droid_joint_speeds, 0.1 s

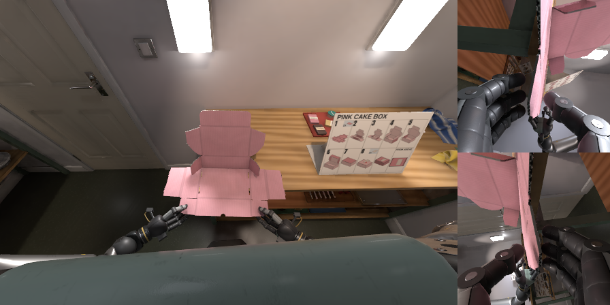R joints 19 61 -116 108 62 17 -143, 292 -160 824, 70 69 -17, -12 -12 -98, 20, tips 0 -21 145, 23 19 146, 0 17 146, -23 17 147. L joints 28 66 -115 104 48 26 -137, 325 174 823, 56 -81 -18, 10 -14 98, 21, tips 0 21 144, 23 -19 146, 0 -17 146, -23 -17 147. Torso joints 785. Base. Head -4 54. Camera 125 -5 1503, 59 -4 -81, -7 -100 0

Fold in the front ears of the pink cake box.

[0.00, 0.00, 0.00, 0.00, 0.00, 0.00, 0.00, 0.91, 0.000, 0.011, 0.000, 0.000, -0.011, 0.000, 0.000, -0.014, 0.000, 0.000, -0.014, 0.000, 0.00, 0.00, 0.00, 0.00, 0.00, 0.00, 0.00, 0.89, 0.000, 0.000, 0.000, 0.000, 0.019, 0.000, 0.000, 0.013, 0.000, 0.000, 0.013, 0.000, 0.000, 0.000, 0.000, 0.00, 0.00, 0.00]
